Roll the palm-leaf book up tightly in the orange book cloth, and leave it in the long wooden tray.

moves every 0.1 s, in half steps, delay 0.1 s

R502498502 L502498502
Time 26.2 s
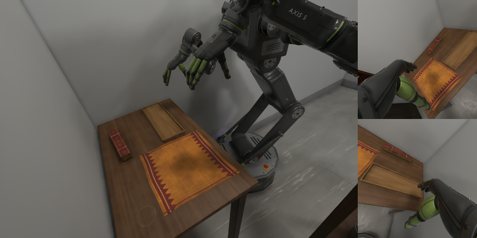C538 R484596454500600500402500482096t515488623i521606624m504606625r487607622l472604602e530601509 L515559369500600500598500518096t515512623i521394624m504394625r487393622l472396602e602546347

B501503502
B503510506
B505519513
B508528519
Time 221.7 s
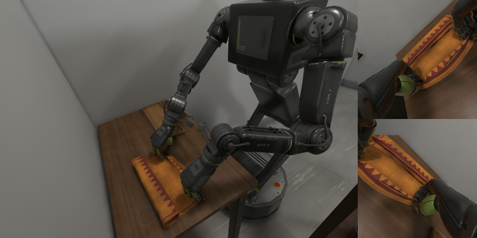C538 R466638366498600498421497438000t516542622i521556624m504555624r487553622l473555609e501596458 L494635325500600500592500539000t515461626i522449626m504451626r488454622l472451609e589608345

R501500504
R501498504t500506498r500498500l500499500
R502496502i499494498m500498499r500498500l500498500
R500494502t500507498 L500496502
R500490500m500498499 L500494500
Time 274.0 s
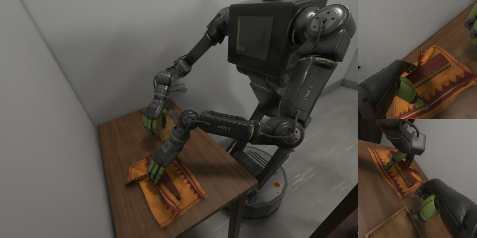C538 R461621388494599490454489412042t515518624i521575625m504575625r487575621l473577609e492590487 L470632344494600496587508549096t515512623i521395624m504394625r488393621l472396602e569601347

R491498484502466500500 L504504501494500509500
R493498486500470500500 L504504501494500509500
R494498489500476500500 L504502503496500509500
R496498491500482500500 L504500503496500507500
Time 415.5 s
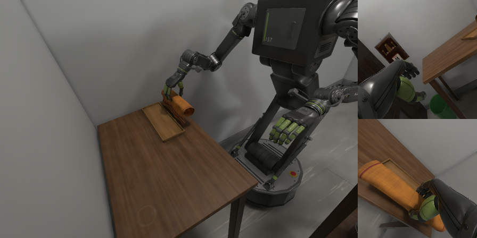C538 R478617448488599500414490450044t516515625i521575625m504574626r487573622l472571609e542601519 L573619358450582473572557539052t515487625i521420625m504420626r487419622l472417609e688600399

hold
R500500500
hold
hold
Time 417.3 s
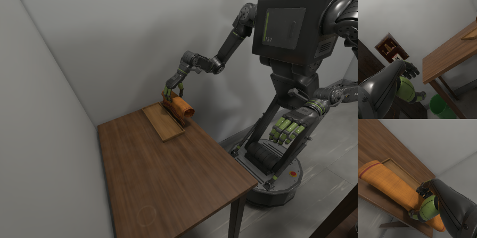C538 R478618448488599500414489450044t516515625i521575625m504574626r487573622l472571609e547606514 L573619358450582473572557539052t515487625i521420625m504420626r487419622l472417609e688600399

Re536526442
Re532522441
hold
Re509504485
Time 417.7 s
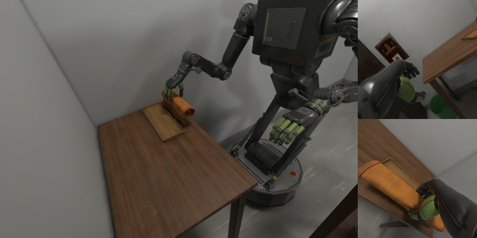C538 R478618448488599500414489450044t516515625i521575625m504574626r487573622l472571609e555612500 L573619357450582473572557539052t515487625i521420625m504420626r487419622l472417609e688600399

hold
hold
hold
hold
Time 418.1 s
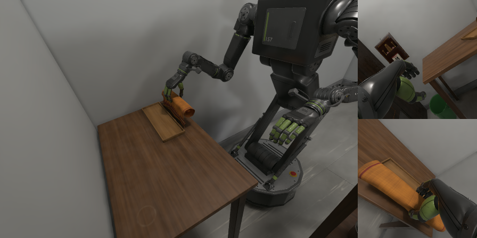C538 R478618448488599500414489450044t516515625i521575625m504574626r487573622l472571609e555612499 L573619357450582473572557539052t515487625i521420625m504420626r487419622l472417609e688600399

hold
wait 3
R498498500
R495498497
R493498495500500502500
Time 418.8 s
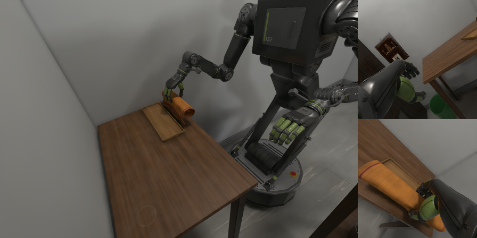C538 R478618448488599500414490450044t516515625i521575625m504574626r487573622l472571609e555612499 L573619357450582473572557539052t515487625i521420625m504420626r487419622l472417609e688600399

R489498494
R485500493
R483500493502500500500
R483500493
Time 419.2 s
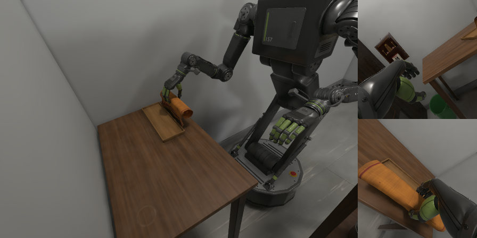C538 R475619447487599500414489450044t516515625i521575625m504574626r487573622l472571609e553611498 L573619357450582473572557539052t515487625i521420625m504420626r487419622l472417609e688600399

R484500491e482492496
R484500491
R483502493500500498500e478490506
R485502491
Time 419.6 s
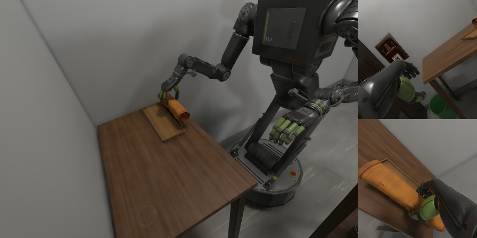C538 R471620445487599501414490450044t516515625i521575625m504574626r487573622l472571609e550610497 L573619357450582473572557539052t515487625i521420625m504420626r487419622l472417609e688600399

R485504493e485492503
R487504493
R487508493
R487510491500500498500
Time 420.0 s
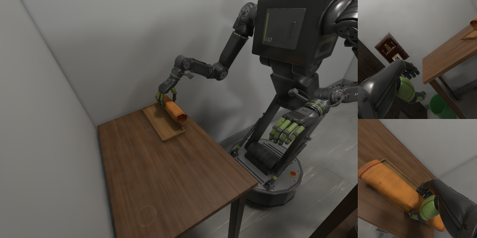C538 R467621443488599502414491450044t516515625i521575625m504574626r487573622l472571609e546608497 L573619357450582473572557539052t515487625i521420625m504420626r487419622l472417609e688600399

R489512494
R489510494
R491510496500500498500
R489510496
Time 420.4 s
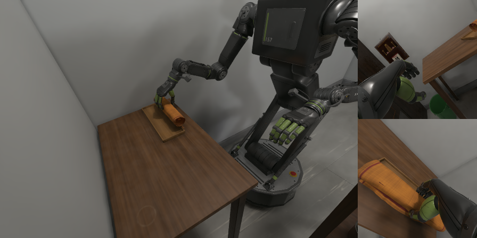C538 R465624441489599502414492450044t516515625i521575625m504574626r487573622l472571609e545607496 L573619357450582473572557539052t515487625i521420625m504420626r487419622l472417609e688600399

R489508494502500498500
R491506494
R495506497
R496504497
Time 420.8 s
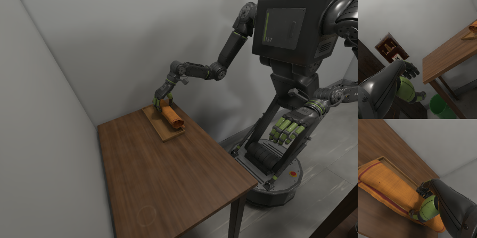C538 R462627440491600503414494450044t516515625i521575625m504574626r487573622l472571609e543606494 L573619357450582473572557539052t515487625i521420625m504420626r487419622l472417609e688600399

R498500498
R498498498500500500500
hold
hold
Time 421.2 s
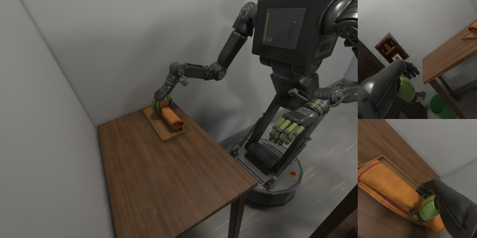C538 R461628439491600503414494450044t516515625i521575625m504574626r487573622l472571609e543606493 L573619357450582473572557539052t515487625i521420625m504420626r487419622l472417609e688600399

hold
hold
hold
hold
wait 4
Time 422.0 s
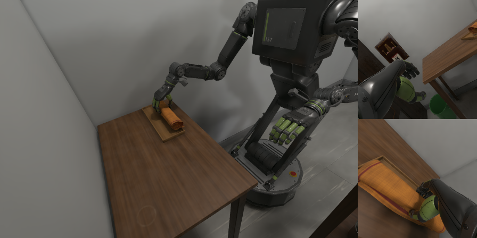C538 R461628439491600503414494450044t516515625i521575625m504574626r487573622l472571609e543605493 L573619357450582473572557539052t515487625i521420625m504420626r487419622l472417609e688600399

hold
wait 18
R500496500
R496496499500500498500
R495498497
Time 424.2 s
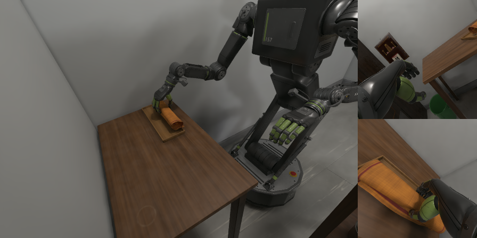C538 R461628439491600503414494450044t516515625i521575625m504574626r487573622l472571609e543605493 L573619357450582473572557539052t515487625i521420625m504420626r487419622l472417609e688600399

R493500496
R491500496500500498500
R491500496
R493502496500500498500
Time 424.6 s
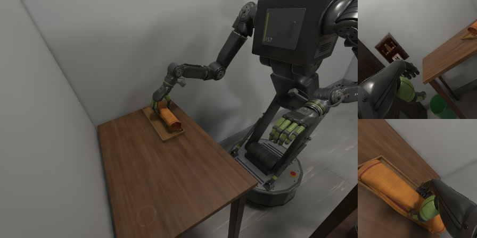C538 R459629438493600504414496450044t516515625i521575625m504574626r487573622l472571609e541604492 L573619357450582473572557539052t515487625i521420625m504420626r487419622l472417609e688600399

R495504497
R495502497
R496504499500500498500
R498506500
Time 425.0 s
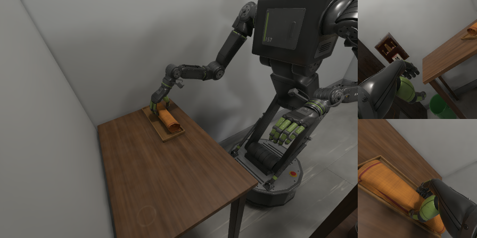C538 R457630437494600504414497450044t516515625i521575625m504574626r487573622l472571609e540603490 L573619357450582473572557539052t515487625i521420625m504420626r487419622l472417609e688600399

R500508500
R500508500
R502506500
R502504500
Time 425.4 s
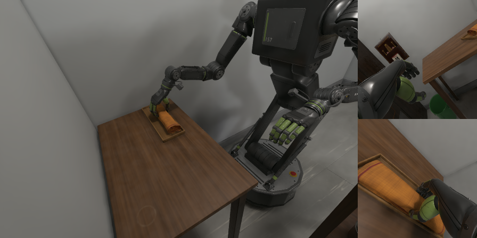C538 R457632437495600504414498450044t516515625i521575625m504574626r487573622l472571609e540603490 L573619357450582473572557539052t515487625i521420625m504420626r487419622l472417609e688600399

R502504500
R502502500
R502502502
hold
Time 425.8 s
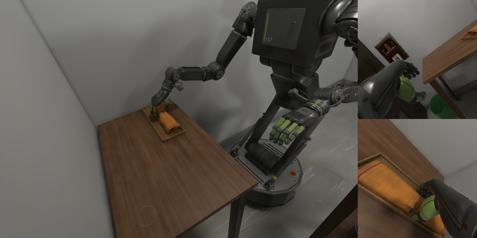C538 R457633437495600504414498450044t516515625i521575625m504574626r487573622l472571609e540603490 L573619357450582473572557539052t515487625i521420625m504420626r487419622l472417609e688600399

hold
hold
hold
hold
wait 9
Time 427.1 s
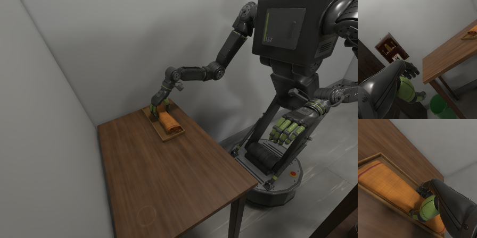C538 R457633437495600504414498450044t516515624i521575625m504574626r487573622l472571609e540603490 L573619357450582473572557539052t515487625i521420625m504420626r487419622l472417609e688600399

hold
hold
hold
hold
hold
hold
hold
hold
hold
hold
hold
hold
hold
Rr500498500
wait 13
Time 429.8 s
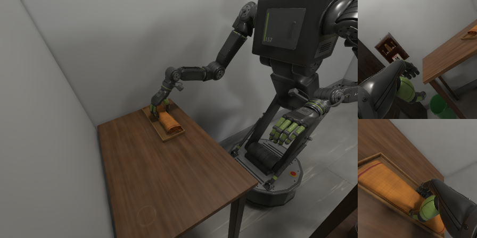C538 R457633437495600504414498450044t516516624i521575625m504574626r487574622l472571609e540603490 L573619357450582473572557539052t515487625i521420625m504420626r487419622l472417609e688600399

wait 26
R502500500
Rt500513498i499494499m500498499r501500500l500502500
R500498500t500504499i500501500m500503499r500505500l500508500
R500496500t499497500i500506500m500507499r500508500l500513500
Rt500495500i500507500m500507500r500508500l501511500
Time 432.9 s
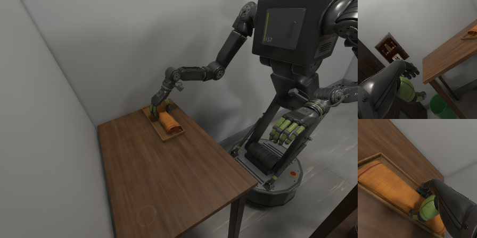C538 R457633437495600504414498450045t515516624i521576625m504576625r488575622l472573609e540603490 L573619357450582473572557539052t515487625i521420625m504420626r487419622l472417609e688600399

Rt500494500i500506500m500506500
Rt500497500i500503500m500502500l500503500
Rl500501500
Ri500499500
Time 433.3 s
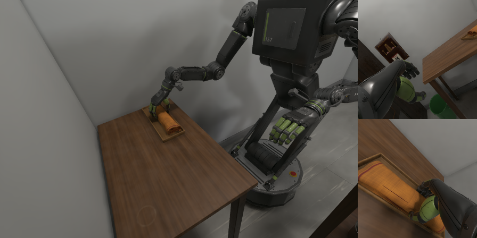C538 R457633437495600504414498450056t515511624i521582625m504583625r487583622l472585609e540603490 L573619357450582473572557539052t515487625i521420625m504420626r487419622l472417609e688600399

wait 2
R502496502t500492500i500508500m500508500r500508500l500508498
hold
R502492502
R502488502t500497500l500502500
R502484500
